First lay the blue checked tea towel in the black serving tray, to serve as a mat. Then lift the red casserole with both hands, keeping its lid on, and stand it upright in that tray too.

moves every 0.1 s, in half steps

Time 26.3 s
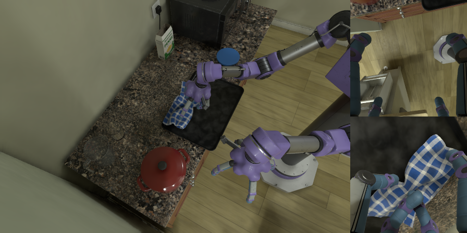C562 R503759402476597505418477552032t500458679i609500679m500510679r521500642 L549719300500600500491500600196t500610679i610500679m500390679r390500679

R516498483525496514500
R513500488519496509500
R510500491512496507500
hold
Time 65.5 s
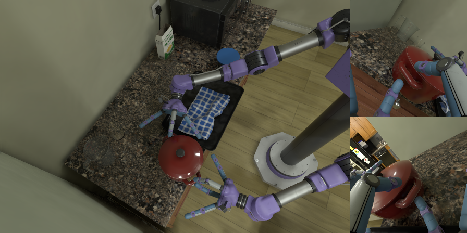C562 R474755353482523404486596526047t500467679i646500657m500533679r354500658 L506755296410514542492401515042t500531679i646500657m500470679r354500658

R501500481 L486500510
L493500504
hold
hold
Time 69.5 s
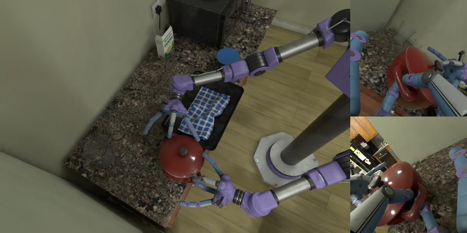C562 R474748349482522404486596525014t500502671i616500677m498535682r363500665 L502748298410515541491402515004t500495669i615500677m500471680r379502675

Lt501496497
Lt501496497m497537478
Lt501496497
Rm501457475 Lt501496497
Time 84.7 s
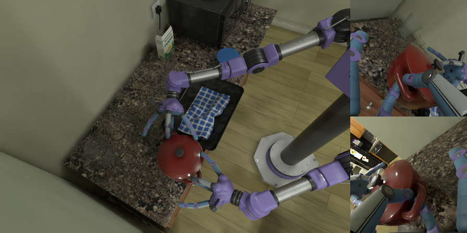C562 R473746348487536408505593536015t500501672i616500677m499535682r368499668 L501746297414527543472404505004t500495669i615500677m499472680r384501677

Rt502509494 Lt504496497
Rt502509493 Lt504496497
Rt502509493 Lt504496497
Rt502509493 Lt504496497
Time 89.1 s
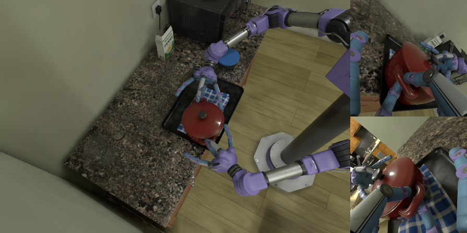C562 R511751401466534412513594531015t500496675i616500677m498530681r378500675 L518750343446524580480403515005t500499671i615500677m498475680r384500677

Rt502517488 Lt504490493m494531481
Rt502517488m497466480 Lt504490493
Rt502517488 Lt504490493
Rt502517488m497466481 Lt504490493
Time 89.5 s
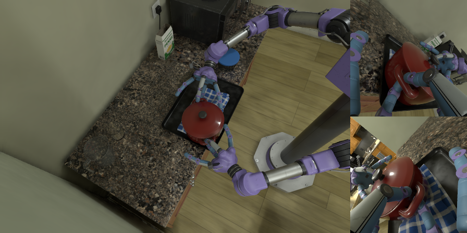C562 R511751401466534412514594531015t500496675i616500677m498531681r378500675 L518750343446524580480403515005t500499671i615500677m498474680r384500677

Rt502517488 Lt504490492
Rt502517487 Lt504489492
Rt502518487 Lt504490492
Rt502518487 Lt504489493
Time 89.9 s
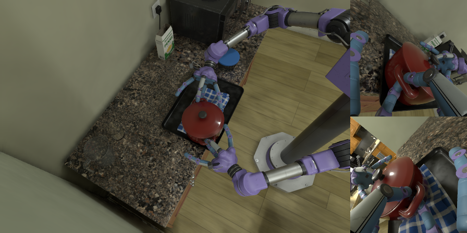C562 R511751401466534412514594531015t500496675i616500677m498531681r378500675 L518750343446524580480403515005t500499671i615500677m498475680r384500677

Rt502518487 Lt504489493
Rt502518487 Lt504489492m494530482
Rt502518487m497467482 Lt504490493
Rt502518487 Lt504490492
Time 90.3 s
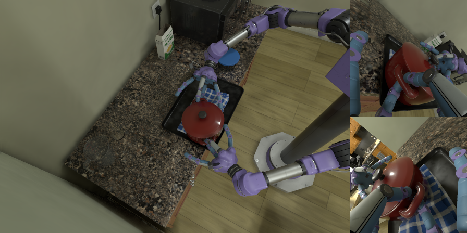C562 R511751401466534412514594531015t500496675i616500677m498531681r378500675 L518750343446524580480403515005t500498671i615500677m498474680r384500677

Rt502518487 Lt503490493
Rt502518487 Lt503489492
Rt502518486 Lt503489492
Rt502518486 Lt503489491
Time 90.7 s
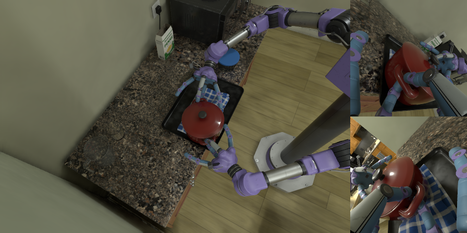C562 R511751401466534412514594531015t500496675i616500677m498531681r378500675 L518750343446524580480403515005t500498671i615500677m498474680r384500677

Rt502519486 Lt503489491
Rt502518486 Lt503489492
Rt502518486 Lt503488492
Rt502518486 Lt503488492m494529483
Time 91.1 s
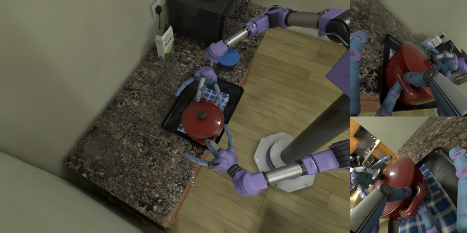C562 R511751401465534412514594531015t500496674i616500677m498531681r378500675 L518750343446524580480403515005t500499671i615500677m498475680r384500677

Rt502519486 Lt503488491
Rt502519486 Lt503489491
Rt502519486 Lt503488491
Rt502519486 Lt503488491
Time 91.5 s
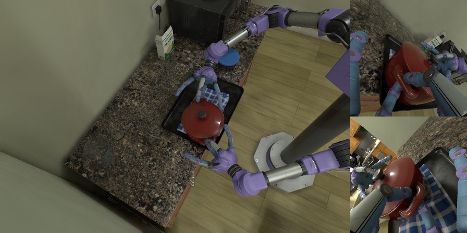C562 R511751401465534412514594531015t500497674i616500677m498531682r378500675 L518750343446524580480403515005t500498671i615500677m498474680r384500677

Rt502519486m498467482 Lt503488491
Rt502519486 Lt503488491
Rt502519486 Lt503488491
Rt502519486 Lt503488490
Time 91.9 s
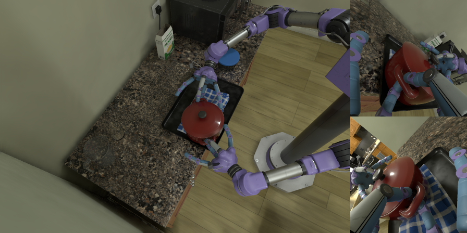C562 R511751401465534412514594531015t500497674i616500677m498531682r379500675 L518750343446524580480403515005t500498671i615500677m498474680r384500677

Rt502519486m497468483 Lt503488490
Rt502519486 Lt503488491
Rt502519486 Lt503487491m494528484
Rt502519485 Lt503487491
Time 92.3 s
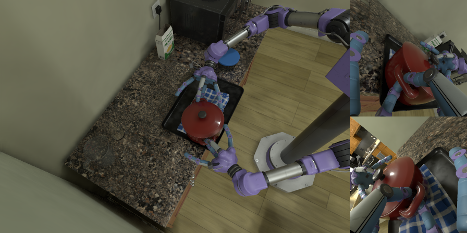C562 R511751401465534412514594531015t500497674i616500677m498531682r379500675 L518750343446524580480403515005t500499671i615500677m498475680r384500677

Rt502519485 Lt503487490
Rt502519485 Lt503487490
Rt502519485 Lt503487490
Rt502519485 Lt503487490
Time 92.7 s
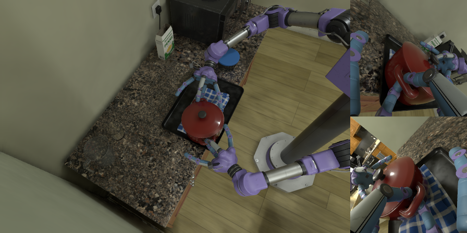C562 R511751401465534412514594531015t500497673i616500677m498531682r379500675 L518750343446524580480403515004t500498671i615500677m498474680r384500677

Rt502519485 Lt503487490
Rt502519485 Lt503487490
Rt502519485 Lt503487490
Rt502519485 Lt503487490
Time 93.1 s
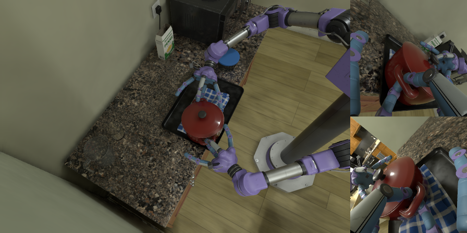C562 R511751401465534412514594531015t500497673i616500677m498532682r379500675 L518750343446524580480403515004t500498671i615500677m498474680r384500677

Rt502519485 Lt503487490
Rt502519485 Lt503487490
Rt502519485 Lt503487489
Rt502519485 Lt503487489
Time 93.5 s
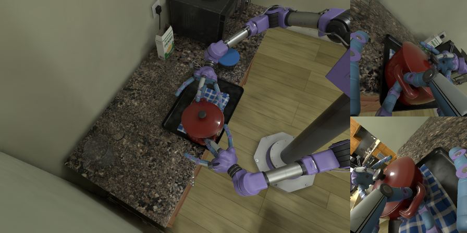C562 R511751401465534412514594531015t500497673i616500677m498532682r379500675 L518750343446524580480403515004t500498671i615500677m498474680r384500677

Rt502519485 Lt503487490
Rt502520485m498468483 Lt503486490m494528485
Rt502520485 Lt503486490
Rt502520485 Lt503486489m494527485
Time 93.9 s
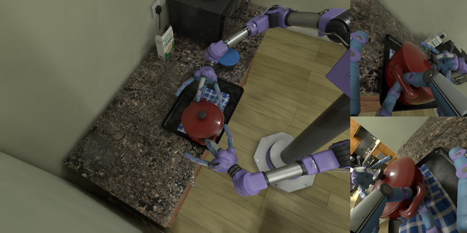C562 R511751401465534412514594531015t500498673i616500677m498532682r379500675 L518750343446524580480403515004t500498671i615500677m498474680r384500677

Rt502520485 Lt503486489
Rt502520485 Lt503486488
Rt502520485m497468484 Lt503486489
Rt502520485 Lt503486489
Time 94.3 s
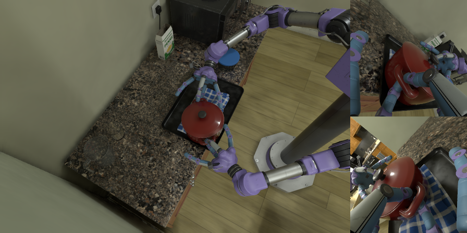C562 R511751401465534412514594531015t500498673i616500677m498532682r379500675 L518750343446524580480403515004t500498671i615500677m498474680r384500677

Rt502520484 Lt503486489
Rt502520484 Lt503486489
Rt502520484 Lt503486489
Rt502520484 Lt503486489
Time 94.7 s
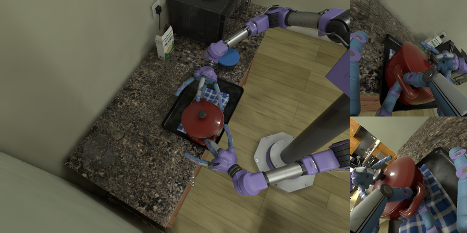C562 R511751401465534412514594531015t500498673i616500677m498532682r379500675 L518750343446524580480403515004t500498671i615500677m498474680r384500677

Rt502520484 Lt503486489
Rt502520484 Lt503486488
Rt502520484 Lt503486488
Rt502520484 Lt503486488
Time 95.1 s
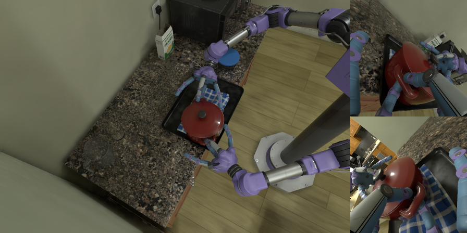C562 R511751401465534412514594531015t500498673i616500677m498532682r379500675 L518750343446524580480403515004t500498671i615500677m498474680r384500677

Rt502520484 Lt503485488
Rt502520484 Lt503485488m495527485
Rt502520484 Lt503485488
R498512499502498499500t501510493m499483493r501500500 L503522503t501492494m497514493
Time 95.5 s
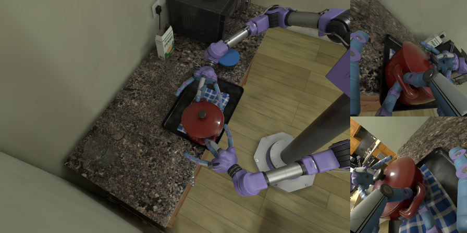C562 R511751401465534412514594531015t500498673i616500677m498532682r379500675 L518750343446524580480403515004t500498671i615500677m498474680r384500677

R498512501t500499500m500499500r500501500 L502522501t500501500m500501500
R497512503501496498500t500498500m500502500r499500500 L504520499t500502500m500498500
R495512504t500496500m500505500r499500500 L505520496t500504500m500495500
R495510505501496498500t500482502i509500496m501509498r493500496 L506518492t500518502i509500496m500489499r491500496
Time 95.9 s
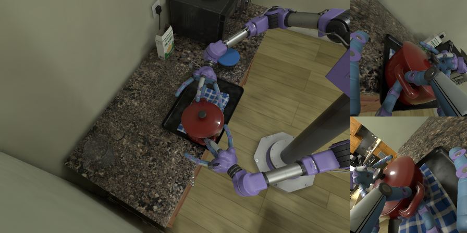C562 R510751401467534412514594531020t500495674i616500677m498534682r377500675 L518751343446523581480403515010t500502672i615500677m499473680r384500677

R496508507501494498500t500473503i519500490m502508497r488500492 L507516488t500527504i519500489m501488499r483500491
R491504513499492498500t500475504i520500489m502500498r483500488 L509512481t500531505i520500489m501495499r483500490
R489502520499488496500t500487503i516500490m501494499r484500488 L513506472t500516505i519500487m501502500r485500490
R487502527500484494500t500497502i510500492m500492499r488500491 L516504467t500505503i514500490r488500491
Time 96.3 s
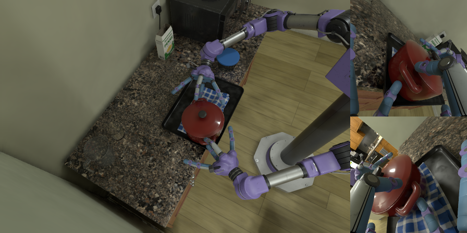C562 R509752404473534410514594531050t500468678i636500666m500538680r362500664 L520752339446524581479403515049t500533677i635500666m499465679r367500668

R485498529500482494500i506500495r492500494 L515500465i510500492r488500491
R487488528505482496500i509500492m500497499 L514488469r492500493
R490472524512484499500 L514472469
R494452516521486502500r499500499 L515454471r498500498
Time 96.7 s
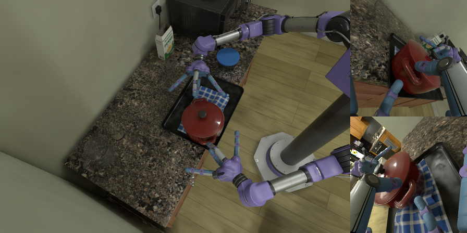C562 R507749409486538409512592537044t500468679i642500661m500532679r356500659 L523750332446524581479403515044t500532679i645500658m500468679r356500659

R497436513529490506500r498500498 L513438472i501500499
R500428508531492508500 L513430473r499500499
R501428504529494508500 L511430474
R501438502525496508500r497500497 L509440479
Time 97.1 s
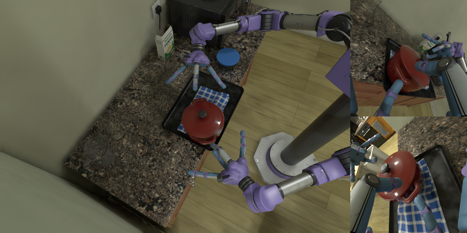C562 R507736412489556418505583556044t500468679i644500659m500532679r357500660 L526736326446524580479403515044t500532679i646500658m500468679r355500658

R502450499520498505500 L506450486
R502464499513498503500 L504466493
R501478498509498502500 L501480496
R501490498r496500496 L499490498
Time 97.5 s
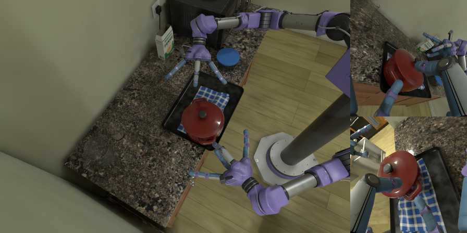C562 R507728412489564424502576565044t500468679i644500659m500532679r357500660 L527728324446524581479403515044t500532679i646500658m500468679r354500657

hold
L500500500
hold
hold
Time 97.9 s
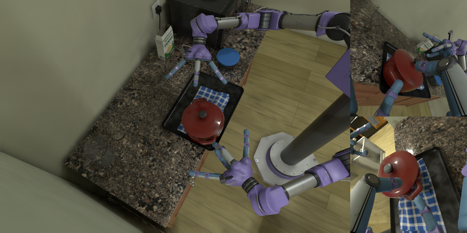C562 R507728412489565425502576565044t500468679i644500659m500532679r357500660 L527727324446524581479403515044t500532679i646500658m500468679r354500657

hold
hold
hold
hold
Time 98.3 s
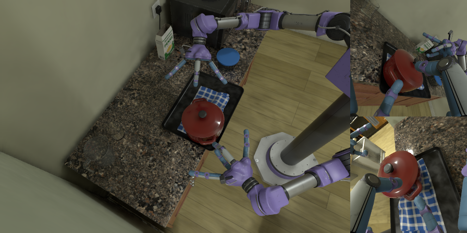C562 R507728412489565424502576565044t500468679i644500659m500532679r357500660 L527727324446524581479403515044t500532679i646500658m500468679r354500657

hold
hold
hold
hold
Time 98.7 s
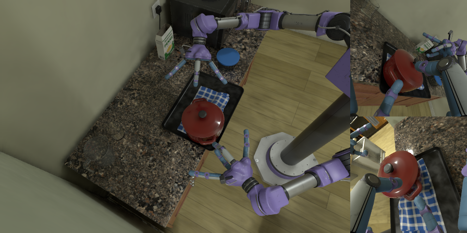C562 R507728412489565424502576565044t500468679i644500659m500532679r357500660 L527727324446524581479403515044t500532679i646500658m500468679r354500657

hold
hold
hold
hold
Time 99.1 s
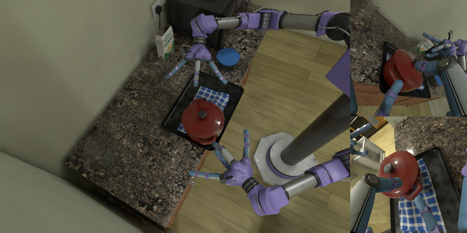C562 R507728412489565424502576565044t500468679i644500659m500532679r357500660 L527727324446524581479403515044t500532679i646500658m500468679r354500657

done
